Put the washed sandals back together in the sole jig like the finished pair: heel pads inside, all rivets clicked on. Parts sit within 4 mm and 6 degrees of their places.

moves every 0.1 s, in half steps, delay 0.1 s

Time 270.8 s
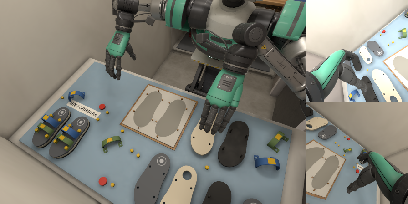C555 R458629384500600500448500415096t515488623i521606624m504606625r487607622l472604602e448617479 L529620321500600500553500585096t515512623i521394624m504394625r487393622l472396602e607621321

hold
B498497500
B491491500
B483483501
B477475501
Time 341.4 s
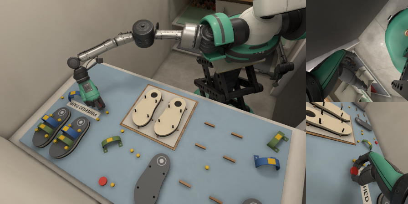C555 R415678377499600500547500412023t515526624i524565626m506564625r490540560l479540554e475627432 L664749465464561571418443507096t515512623i521394624m504394625r487393622l472396602e660668510

hold
hold
R506482503r500501498l500501499
R516464504e506476521
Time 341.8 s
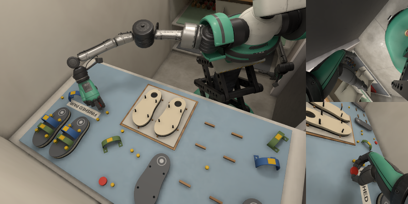C555 R416677377500600500547500412023t515526624i524565626m506564625r490541558l479540552e475626433 L664749465464561571418443507096t515512623i521394624m504394625r487393622l472396602e660668510

R532458506500494500500e510470533
R547462508500484500500r499501499l500501499
R563476510500476500500
R573490509500470498500
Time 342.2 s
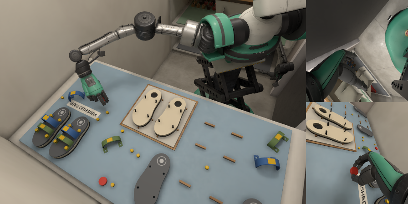C555 R425670378499600501556501417023t515526624i524565626m506564625r490542556l478541551e478621442 L664749465464561571418443507096t515512623i521394624m504394625r487393622l472396602e660668510

R578494507500466498500
R580494506498464498500
R582498508498466498500
R579500509500466498500e516492532
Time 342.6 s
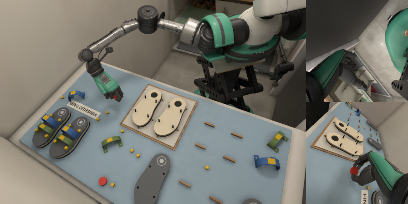C555 R442669380499600500575501433023t515526624i524565626m506564625r490542556l478542551e481620451 L664749465464561571418443507096t515512623i521394624m504394625r487393622l472396602e660669510

R579502509500466498500
R579502509500466498500
R577502509500466498500
R577502509500466498500
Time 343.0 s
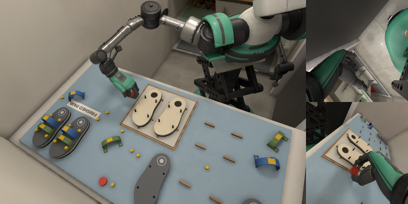C555 R459669382499600500589501454023t515526624i524565626m506564625r490542556l478542551e484619456 L664749465464561571418443507096t515512623i521394624m504394625r487393622l472396602e660668510

R576498507500464498500
R574496507500464498500
R568498508500466498500t502511497i498491497r500501500
R561502509500468498500
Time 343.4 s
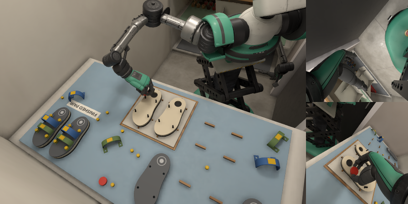C555 R475669384499600500598501478023t515526624i524565626m506564625r490542556l478542551e486619459 L664749465464561571418443507096t515512623i521394624m504394625r487393622l472396602e660668510

R543510507500480498500
R526516503500492498500
R512522503
R506524503
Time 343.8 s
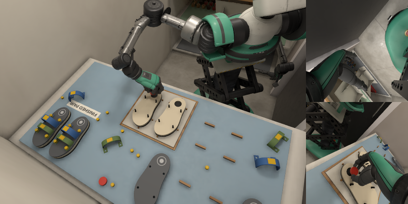C555 R481672385500600500599500488023t515525624i524564625m506563625r490543556l478542551e487620461 L664749465464561571418443507096t515512623i521394624m504394625r487393622l472396602e660668510

R502520502
R500512500
R498506500
hold
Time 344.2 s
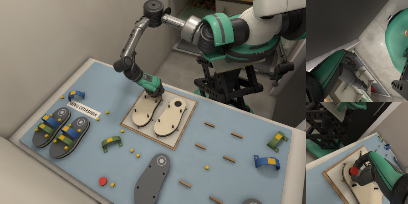C555 R481675385500600500599500487023t515525624i524564625m506563625r490543556l478542551e487621461 L664749465464561571418443507096t515512623i521394624m504394625r487393622l472396602e660668510

R500500500
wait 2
R500504500
R500508500
R500508500
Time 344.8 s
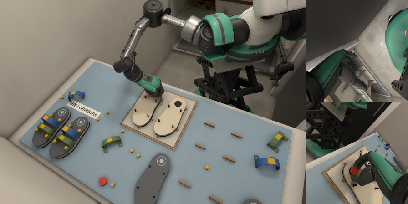C555 R481676385500600500599500487023t515525624i524564625m506563625r490543556l478542551e487621461 L664749465464561571418443507096t515512623i521394624m504394625r487393622l472396602e660668510

R500508500
hold
R500506500
hold
hold
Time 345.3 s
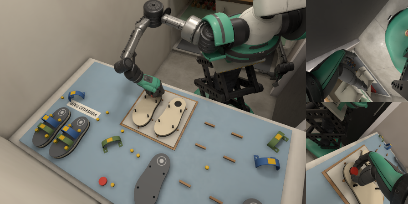C555 R482677385500600500599500487023t515525624i523564625m506563625r490543556l478542551e487621461 L664749465464561571418443507096t515512623i521394624m504394625r487393622l472396602e660668510

Rt501506499i500496499m500499499
Rt500500501i500499500m500500501
Rt500499500i500501500m500501500
Rt500498500i500502500m500502500
Rt500497500i500503500m500503500
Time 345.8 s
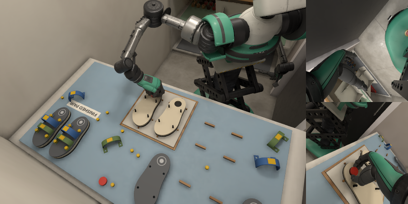C555 R482677385500600500599500487026t515524624i524565625m506564625r490543556l478542551e487621461 L664749465464561571418443507096t515512623i521394624m504394625r487393622l472396602e660669510

Rt500497500i500504500m500503500
Rt500491500i500511500m500510500r500499502l500499501
Rt500490500i500513500m500512500r500498506l501498505
Rt500489500i500513500m500512500r500499505l500499504
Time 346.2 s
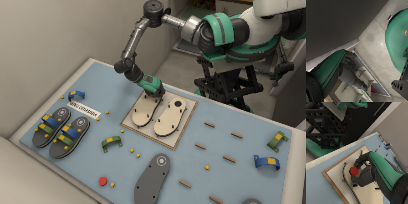C555 R482677385500600500599500487038t515519624i524572625m506572625r490541559l478540553e487621461 L664749465464561571418443507096t515512623i521394624m504394625r487393622l472396602e660668510

Rm500508500r500499503l500499503
R500504500500498500500t499495501i500506501m500505501r500500502l500500502
Rt500502501i500502501m500502501r500499505l501499504
Rt500509500i500497500m500498500r500500503l501500503
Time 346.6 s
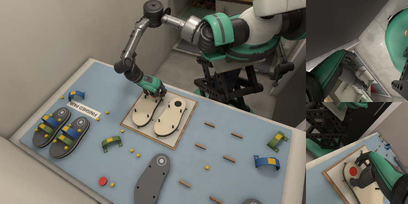C555 R482677385500600500599500488051t516514624i524581625m506579625r490541563l478539557e487621461 L664749465464561571418443507096t515512623i521394624m504394625r487393622l472396602e660668510

R498506500t500514499i500493500m500495500r500500499l501500499
Rt500515498i500493499m500494499
R500500500t500508499i500496500m500498500r500500497
R500488500r500500497l500500498
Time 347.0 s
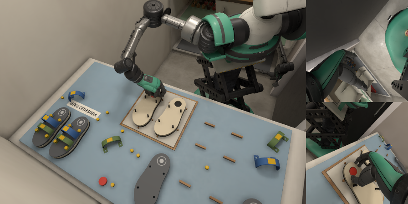C555 R482677385500600500599500488034t515526623i524576625m506574624r490541562l479539556e487621461 L664749465464561571418443507096t515512623i521394624m504394625r487393622l472396602e660669510

R498470500t500492501m500502501r500500502l500500502e502486500
R498454498m500501501r500501503
R497454492500506500500
R492468483500516500500r500500502l500500502
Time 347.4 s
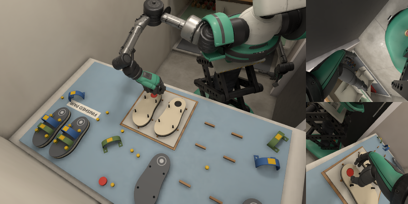C555 R481669384500600499599500487041t515519624i524575625m506576625r490541564l479539558e487618460 L664749465464561571418443507096t515512623i521394624m504394625r487393622l472396602e660668510

R485484474500524498500
R480494467500530498500
R480498463500534498500e491518491
R480500463500536498500e491526493
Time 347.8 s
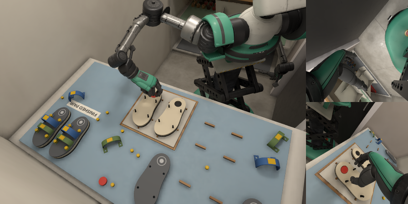C555 R477667378501600500594499466042t515518624i524575625m506576625r490541566l479539559e485619458 L664749465464561571418443507096t515512623i521394624m504394625r487393622l472396602e660668510

R480500463500536498500
R480498461500534500500
R480496461498534500500
R482500462498534500500
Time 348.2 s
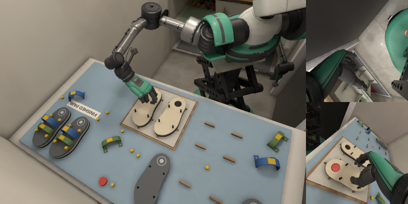C555 R473666370502600500582498443042t515518624i524575625m506576625r490541566l479539559e484620456 L664749465464561571418443507096t515512623i521394624m504394625r487393622l472396602e660668510

R482502464500536500500
R480502463500536500500
R478500461498534500500
R480500461498534498500
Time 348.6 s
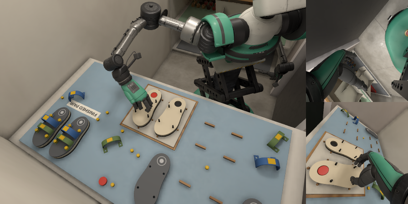C555 R469667361503600499565498424042t515518624i524575625m506576625r490541566l479539559e483619454 L664749465464561571418443507096t515512623i521394624m504394625r487393622l472396602e660668510

R480500463500534498500
R478500463500536500500
R478500463498536500500
R480500463498534500500
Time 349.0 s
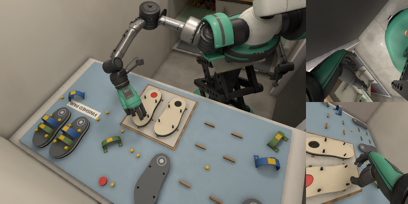C555 R464667353504600499542497409042t515518624i524575625m506576625r490541566l479539559e482617451 L664749465464561571418443507096t515512623i521394624m504394625r487393622l472396602e660668510

R482498464500534500500
R482500464500534500500
R482500464498536500500
R482500466498536500500
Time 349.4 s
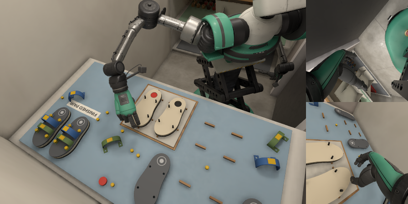C555 R460667345504600498518497402042t515518624i524575625m506575625r490541566l479539559e482613447 L664749465464561571418443507096t515512623i521394624m504394625r487393622l472396602e660668510

R484498464500534498500
R482500464500534498500
R480500461500534500500e502464468
R478502461500534500500e504462464
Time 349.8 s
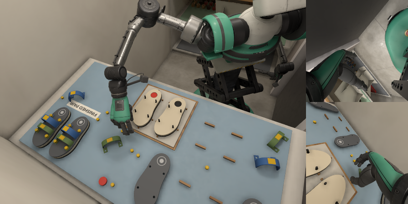C555 R456667337505600497492497400042t515518624i524575625m506575625r490541566l479539559e482607441 L664749465464561571418443507096t515512623i521394624m504394625r487393622l472396602e660668510

R478502463500536500500
R480502463500536500500
R480500463498536500500
R480498465498534500500
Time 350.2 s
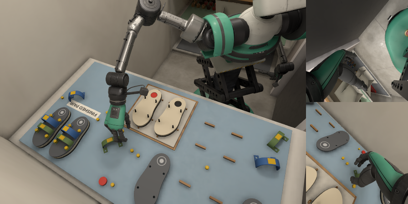C555 R452667329505600496466497406042t515518624i524575625m506575625r490541566l479539559e483599432 L664749465464561571418443507096t515512623i521394624m504394625r487393622l472396602e660668510

R480496465500534500500
R480498463500536498500
R480498463500536498500
R480498461500534500500e517474440
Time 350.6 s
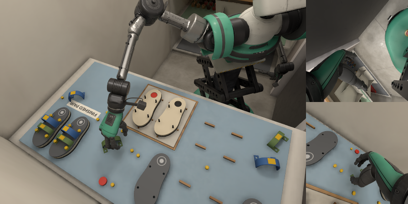C555 R447667322505600495443499418042t515518624i524575625m506575625r490541566l479539559e485594421 L664749465464561571418443507096t515512623i521394624m504394625r487393622l472396602e660668510

R480498461498534500500e520478436
R480500461498536500500e518486438
R480500461500536500500e515494439
R480500461500534500500e515500439
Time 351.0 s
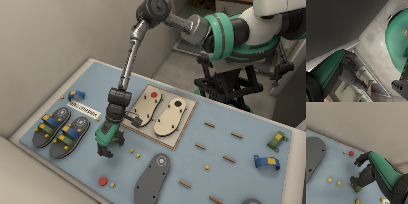C555 R443667313504600494424499435042t515518624i524575625m506575625r490541566l479539559e489591407 L664749465464561571418443507096t515512623i521394624m504394625r487393622l472396602e660668510

R480502463500534498500e515506439
R480502463500536498500
R480500463498536500500
R478502463498534500500
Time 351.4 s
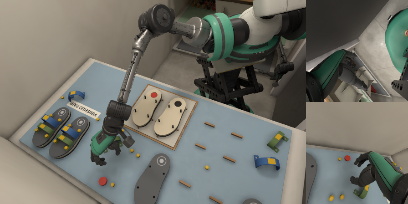C555 R439667305503600493410500457042t515518624i524575625m506575625r490541566l479539559e492593394 L664749465464561571418443507096t515512623i521394624m504394625r487393622l472396602e660668510

R480502463500532500500
R482506464500530500500
R486514466500522500500
R485524470
